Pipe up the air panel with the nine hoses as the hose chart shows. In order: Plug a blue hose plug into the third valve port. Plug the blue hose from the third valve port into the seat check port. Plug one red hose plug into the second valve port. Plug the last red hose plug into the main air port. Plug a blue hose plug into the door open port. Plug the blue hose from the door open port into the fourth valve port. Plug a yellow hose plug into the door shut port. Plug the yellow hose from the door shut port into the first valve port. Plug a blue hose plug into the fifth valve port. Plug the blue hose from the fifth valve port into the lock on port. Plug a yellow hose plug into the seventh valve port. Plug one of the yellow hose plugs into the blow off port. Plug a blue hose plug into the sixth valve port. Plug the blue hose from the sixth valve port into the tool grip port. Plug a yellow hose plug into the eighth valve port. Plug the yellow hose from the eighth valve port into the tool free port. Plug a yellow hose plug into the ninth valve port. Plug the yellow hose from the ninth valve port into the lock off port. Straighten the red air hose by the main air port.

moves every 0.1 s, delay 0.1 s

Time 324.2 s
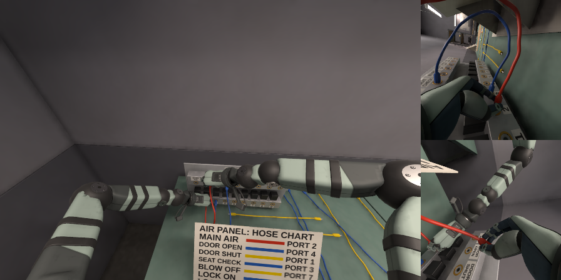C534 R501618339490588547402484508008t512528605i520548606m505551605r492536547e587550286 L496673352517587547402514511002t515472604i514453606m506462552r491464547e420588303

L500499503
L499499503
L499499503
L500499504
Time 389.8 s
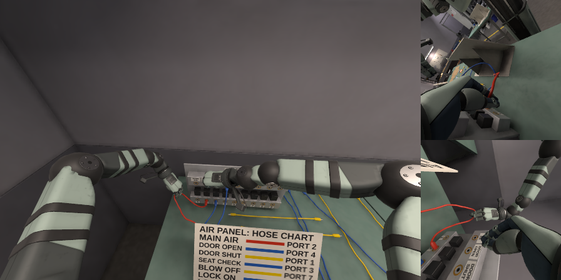C534 R501619339490588547402484508000t512537604i520542605m506543605r492536547e587550286 L461649347505600507420500560000t511462605i514455606m505462555r492464548e425561303

L505495499
L504495498500499500500
L504494498
L504494498501499500500
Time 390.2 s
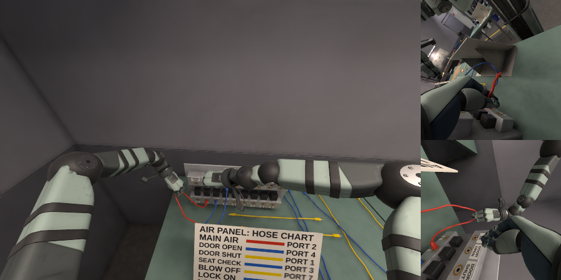C534 R501619339490588547402484508000t512537604i520542605m506543605r492536547e588550286 L463647347506600506419501559000t511462605i514455606m505462555r492464548e425560303

L505495498
L504495498500500500500
L505495498
L505495498
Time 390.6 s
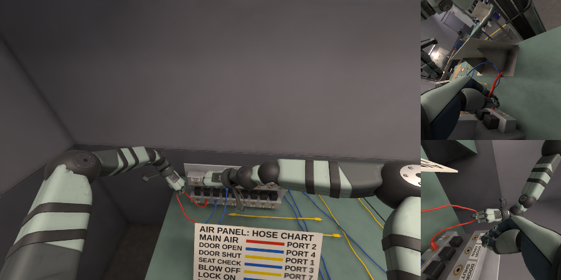C534 R501619339490588547402484508000t512537604i520542605m506543605r492536547e587550286 L464646347505600507419500558000t511462605i514455606m505462555r492464548e425559302

L505495497500501500500
L505495497
L505495497500501500500
L505495497
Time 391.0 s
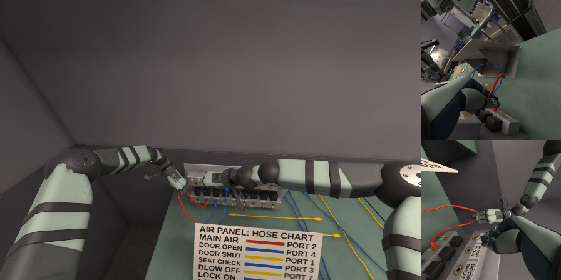C534 R501619339490588547402484508000t512537604i520542605m506543605r492536547e587550286 L467644346505600507419500559000t511462605i514455606m505462555r492464548e426557302

L505495497
L505496497500501500500
L505496497
L505496497
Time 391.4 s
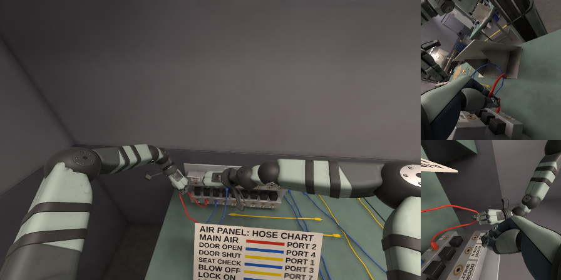C534 R501619339490588547402484508000t512537604i520542605m506543605r492536547e587550286 L468642346505600507420500560000t511462605i514455606m505462555r492464548e426557302

L504496497
L504496497500501500500
L503496498
hold
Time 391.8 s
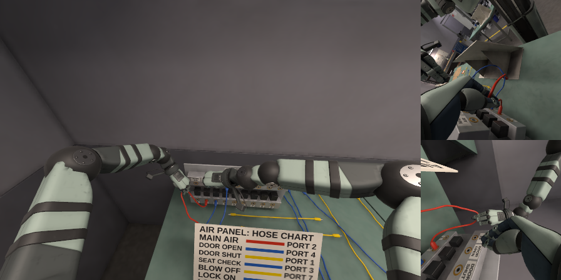C534 R501619339490588547402484508000t512537604i520542605m506543605r492536547e587550286 L470641345505600506420500560000t511462605i514455606m505462555r492464548e427556302

hold
L500499498
hold
hold
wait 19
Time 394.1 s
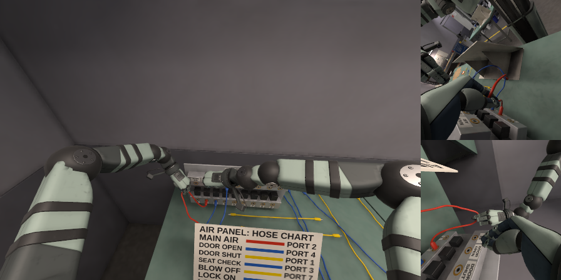C534 R501619339490588547402484508000t512537604i520542605m506543605r492536547e587550286 L471641345505600506421500561000t511462605i514455606m505462555r492464548e427555302

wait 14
L499499499
L497500499500499500500
L496501499500498500500
L495502499
L495502499501498500500
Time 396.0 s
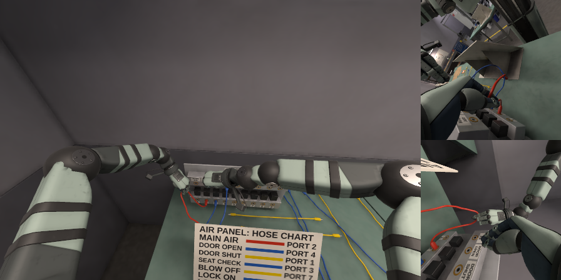C534 R501619339490588547402484508000t512537604i520542605m506543605r492536547e587550286 L469642345505600506420501559000t511462605i514455606m505462555r492464548e426556302

L495501500501498500500
L495501500500498500500
L495501500500498500500
L495502500500498500500
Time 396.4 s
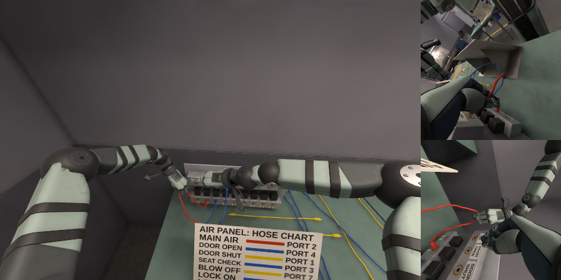C534 R501619339490588547402484508000t512537604i520542605m506543605r492536547e587550286 L467643346505600507418500557000t511462605i514455606m505462555r492464548e425556302

L495502499500498500500
L495502499500498500500
L496501500
L496501501500498500500
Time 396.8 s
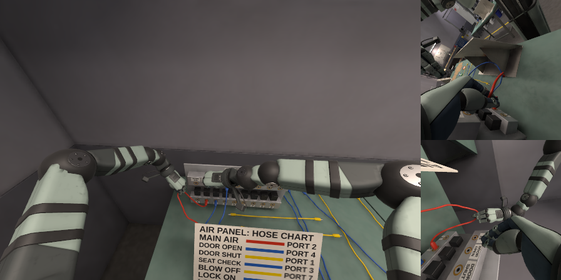C534 R501619339490588547402484508000t512537604i520542605m506543605r492536547e587550286 L465644346505600507416500555000t511462605i514455606m505462555r492464548e424557301

L496502500500498500500
L495502500501498500500
L495502500501498500500
L495502501500498499500
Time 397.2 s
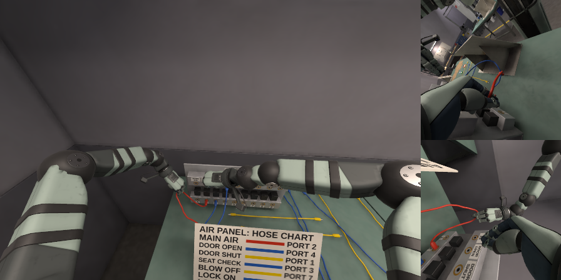C534 R501619339490588547402484508000t512537604i520542605m506543605r492536547e587550286 L463645347504600508415500552000t511462605i514455606m505462555r492464548e422558301

L495502501500498499500
L496502501500498500500
L497502501500497500500
L497502501
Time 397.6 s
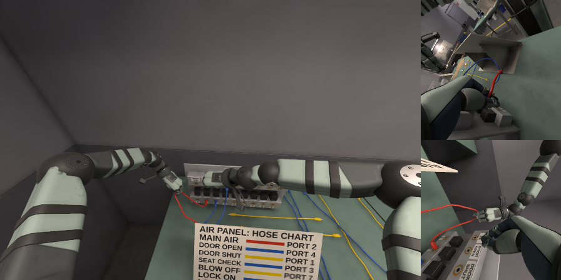C534 R501619339490588547402484508000t512537604i520542605m506543605r492536547e587550286 L461647348505600507413500549000t511462605i514455606m505462555r492464548e421560301

L496502501501498500500
L496503501501498500500
L496503500500498500500
L496502501500498500500
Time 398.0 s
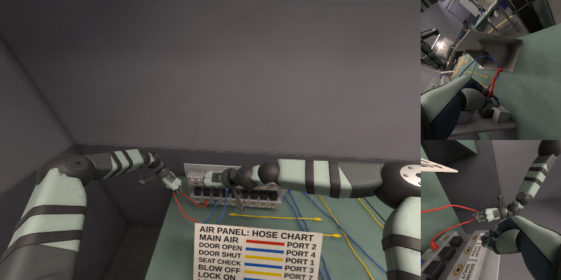C534 R501619339490588547402484508000t512537604i520542605m506543605r492536547e587550286 L460649349505600508412500547000t511462605i514454606m505462555r492464548e420561301

L496502501500498500500
L497502502500498500500
L497503502
L497503502500499500500
